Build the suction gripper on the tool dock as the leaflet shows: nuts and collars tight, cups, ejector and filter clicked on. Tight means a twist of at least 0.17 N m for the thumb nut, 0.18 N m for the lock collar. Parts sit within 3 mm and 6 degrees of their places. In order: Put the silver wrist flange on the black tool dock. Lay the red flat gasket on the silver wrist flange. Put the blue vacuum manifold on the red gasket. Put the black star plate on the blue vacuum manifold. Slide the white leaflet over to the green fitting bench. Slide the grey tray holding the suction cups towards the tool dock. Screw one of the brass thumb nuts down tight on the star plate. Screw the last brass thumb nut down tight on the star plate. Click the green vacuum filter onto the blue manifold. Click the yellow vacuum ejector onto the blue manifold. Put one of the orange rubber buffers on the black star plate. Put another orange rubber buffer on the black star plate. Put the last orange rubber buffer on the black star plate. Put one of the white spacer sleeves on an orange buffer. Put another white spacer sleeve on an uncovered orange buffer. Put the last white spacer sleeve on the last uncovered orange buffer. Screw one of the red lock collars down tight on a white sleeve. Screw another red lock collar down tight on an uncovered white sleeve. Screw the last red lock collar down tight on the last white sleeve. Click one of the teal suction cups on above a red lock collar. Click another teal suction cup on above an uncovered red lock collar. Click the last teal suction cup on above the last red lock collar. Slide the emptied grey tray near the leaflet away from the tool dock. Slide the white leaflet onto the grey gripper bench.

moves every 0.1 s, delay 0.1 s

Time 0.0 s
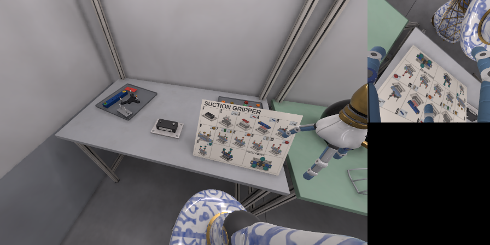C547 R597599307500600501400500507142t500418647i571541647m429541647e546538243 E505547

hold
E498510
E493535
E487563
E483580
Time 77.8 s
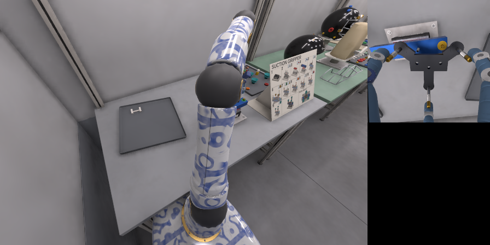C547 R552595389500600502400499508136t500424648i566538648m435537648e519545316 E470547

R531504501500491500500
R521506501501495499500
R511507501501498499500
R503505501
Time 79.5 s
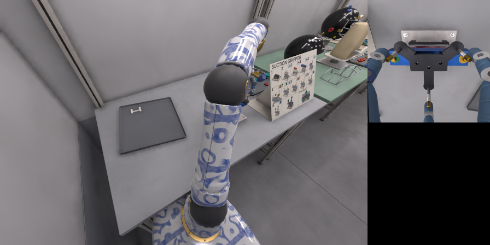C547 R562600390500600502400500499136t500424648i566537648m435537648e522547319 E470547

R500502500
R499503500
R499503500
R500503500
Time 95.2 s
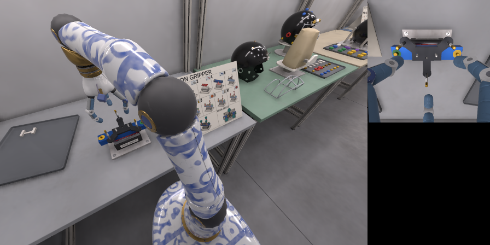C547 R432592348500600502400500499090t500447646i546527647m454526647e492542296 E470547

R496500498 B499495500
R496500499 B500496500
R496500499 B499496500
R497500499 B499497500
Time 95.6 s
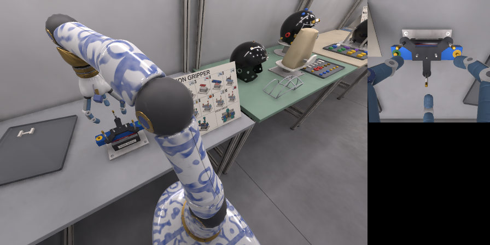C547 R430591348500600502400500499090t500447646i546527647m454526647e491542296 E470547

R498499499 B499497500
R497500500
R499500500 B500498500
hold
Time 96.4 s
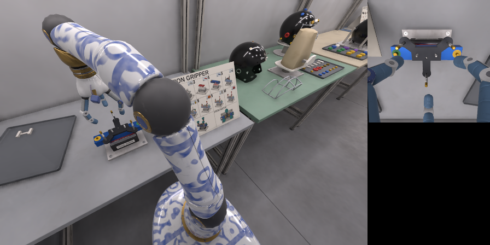C547 R428592347500600502400500499090t500447646i546527647m454526647e490543297 E470547

hold
hold
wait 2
R500499500
R500495500e500495500
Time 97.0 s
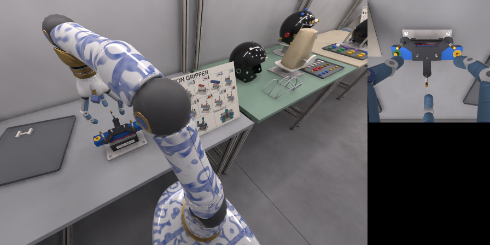C547 R428592347500600502400500499090t500447646i546527647m454526647e490543297 E470547

R500488500e500488500
R500481500e500482500
R500476500e499480501
R500475500e499480501
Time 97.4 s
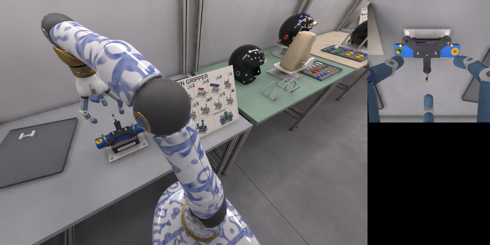C547 R428591347500600502400500499090t500447646i546527647m454526647e490544297 E470547

R500477500e500480500
R501479500e500480500
R500480500e500479500
R500480500e500479500
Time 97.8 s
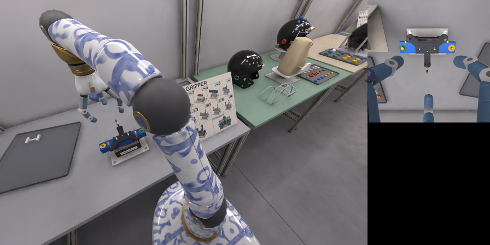C547 R428590347500600502400500499090t500447646i546527647m454526647e490544297 E470547

R500480500e500479500
R500481500e500479500
R500485500e501479499
R500492500
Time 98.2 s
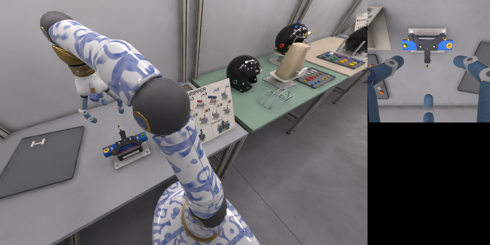C547 R428590347500600502400500499090t500447646i546527647m454526647e490544297 E470547

hold
hold
hold
hold
R505501502500503497500t500501500i499499500m501500500
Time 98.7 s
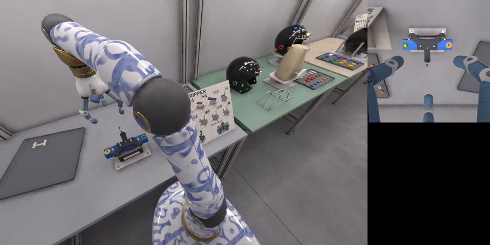C547 R428591347500600502400500499090t500447646i546527647m454526647e490543297 E470547

R509503505500507493500t500504500i496498500m504498500
R512505507501510490500t500502500i498499500m502499500
R514506508501511489500t500503500i497498500m503498500
R515506507502512488500t500506499i492495499m508496499
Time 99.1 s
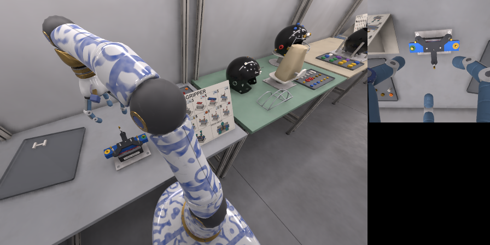C547 R432592349509600502401509508085t500449646i544525647m456525647e488544298 E470547

R516507508502513487500t500504500i496498500m504498500
R516508509503512487500t500504500i496498500m505497500
R516509509503512488500i499500500m501499500
R516509508504512488500t500502500i497498500m503498500
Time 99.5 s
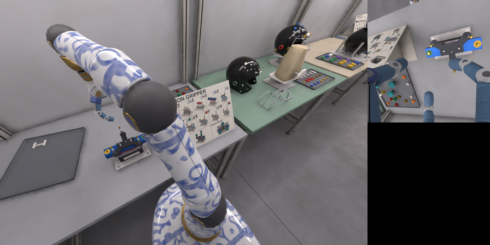C547 R439595353527596502407526526074t500454646i539522647m461522646e484546301 E470547

R516509509505511487500t500506500i492495499m507496499
R516510509505511487500t500501500i499499500m501500500
R517511509506511488500t500504499i495497499m505497499
R517512508506511488500t500502500i501501500m499501500
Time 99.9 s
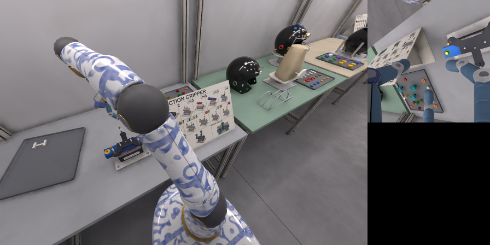C547 R447599356545589501420540544064t500458646i534519646m466520646e479549303 E470547

R516512508506510487500i499499500m501499500
R515513508507510487500i498499500m502499500
R516513508508510488500t500504499i493496499m507496499
R516514508508509488500t500504501i498499501m502499501
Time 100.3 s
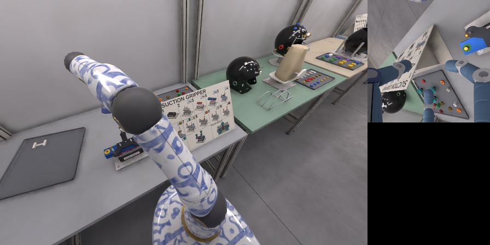C547 R455604360561579501436548560062t500460646i533519646m467519646e476552304 E470547

R514514508508508488500t500503500i497498500m502498500
R511512506507507490500t500500501i501501501m499501501
R508508504505504494500t500501500
R504504501502502497500
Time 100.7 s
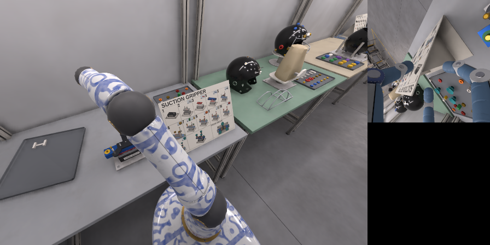C547 R462610363574567500455550574054t500463647i530517646m470517646e471556306 E470547

hold
hold
hold
R508501504
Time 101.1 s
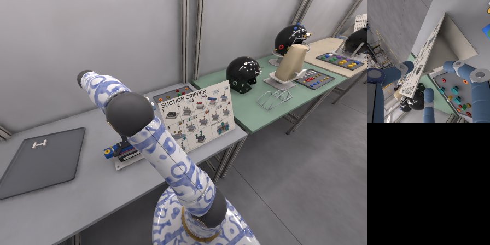C547 R462611363575566500456550575055t500464647i530518647m469518647e471556306 E470547

R515503508
R522503511
R526504513
R529505514
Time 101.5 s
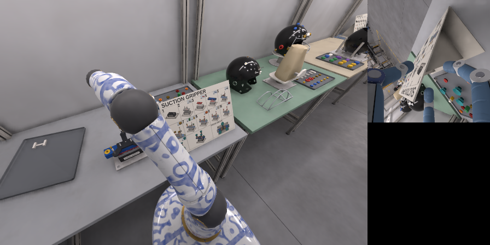C547 R471612368575566500456550575055t500464647i530518647m469518647e474554307 E470547

R528504514
R522503511
R515502507
R508501504
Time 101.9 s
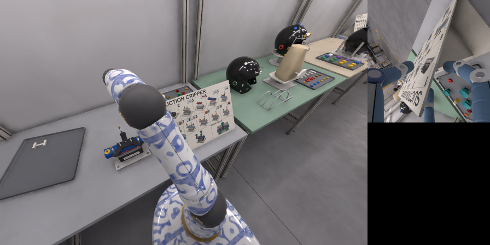C547 R480614372575566500456550575055t500464647i530518647m469518647e477552308 E470547

hold
hold
Rt500503500i498498500m502498500
Rt500505500i496497500m504497500
Rt500505500i496497500
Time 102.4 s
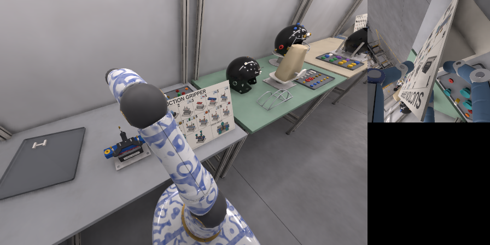C547 R481614373575566500456550575054t500465647i530518647m470518647e478552309 E470547

Rt500505500i496498500m504498500
Rt500505500i495498500m504498500
Rt500505500i496498500m504498500
Rt500505500i496497500m504498500
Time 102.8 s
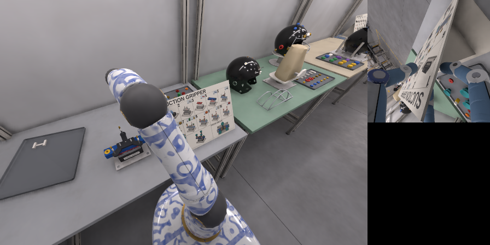C547 R481614373575566500456550575042t500472647i525515647m474515647e478552308 E470547

Rt500505500i496497500m504498500
Rt500505500i496497500m504498500
Rt500505500i495498500m504497500
Rt500505500i495498500m504497500
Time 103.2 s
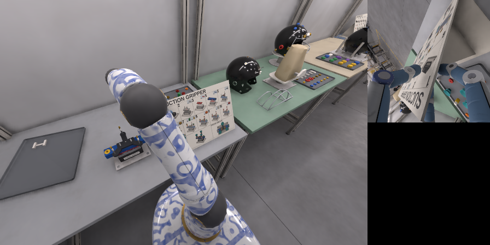C547 R481614373575566500456550575031t500478647i520511647m479512647e478552308 E470547

Rt500505500i495498500m504497500
Rt500505500i495497500m504498500
Rt500505500i495497500m505498500
Rt500505500i495497500m505498500
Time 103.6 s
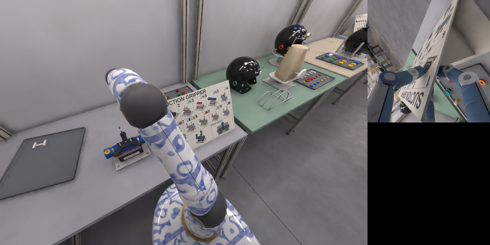C547 R481614373575566500456550575019t500484647i515509647m483509647e478552308 E470547

Rt500500499i495497500m505497500
Rt500499500i495497500m504497500
Ri495497500m505497500
Ri495497499m505497499
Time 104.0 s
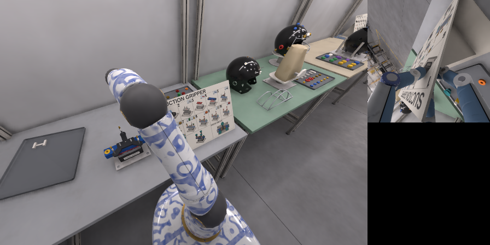C547 R481614373575566500456550575009t500485647i509505647m489506647e478552308 E470547

Ri496497500m505497500
Rm505497500
Rt500502499i498499499m501499499
Rt500508497i490495494m509496494
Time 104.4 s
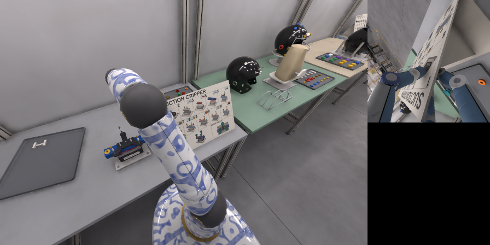C547 R481614373575566500456550575004t500485647i506503648m493504648e478552308 E470547

Rt500513493i483491487m515492488
Rt500516491i479489484m520489485
Rm519490486
Ri480489485
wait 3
R502499501
R504499502
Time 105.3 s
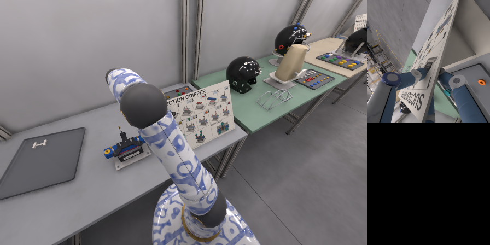C547 R481614373575566500456550575000t500489645i505502646m494503645e478552308 E470547

R505499503
R505499503
R504500503
R503500502
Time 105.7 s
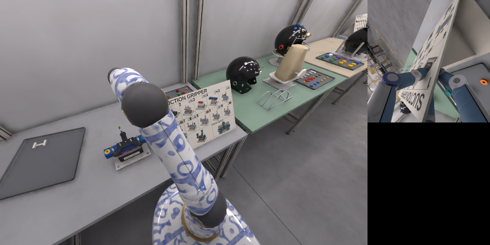C547 R483614374575566500456550575000t500489645i505502646m494503645e479552309 E470547

hold
hold
hold
R503500501
R506500503
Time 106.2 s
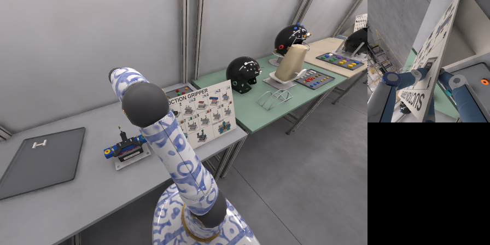C547 R484614375575566500456550575000t500489645i505502646m494503645e479552309 E470547

R508500504
R509500505
R509499505
R510500506
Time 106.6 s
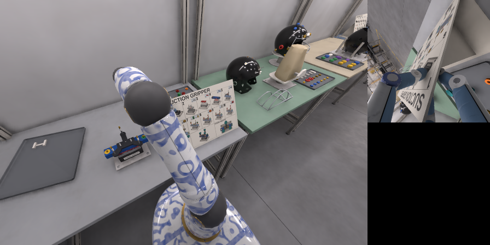C547 R488614377575566500456550575000t500489645i505502646m494503645e481551310 E470547

R510500506
R509499505
R509499505
R510499505
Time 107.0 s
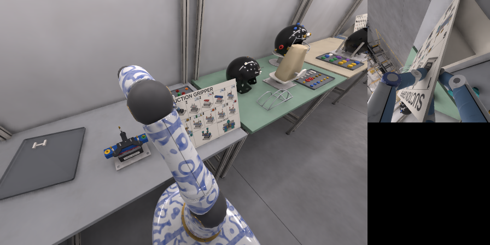C547 R492614379575566500456550575000t500489645i505502646m494502645e481551310 E470547

R510500505
R509500505
R509499505
R510499506
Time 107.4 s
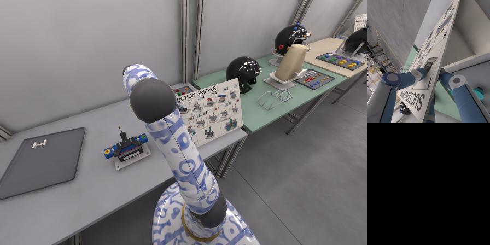C547 R496614381575566500456550575000t500489645i504502646m494502645e483551311 E470547

R510499506
R509499505
R510500506
R513501508
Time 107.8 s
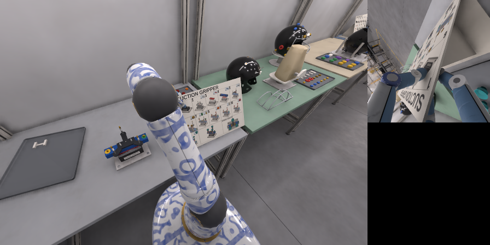C547 R499614383575566500456550575000t500488645i505502646m494502645e484551313 E470547

R514502508
R513501507
R512501507
R512502507
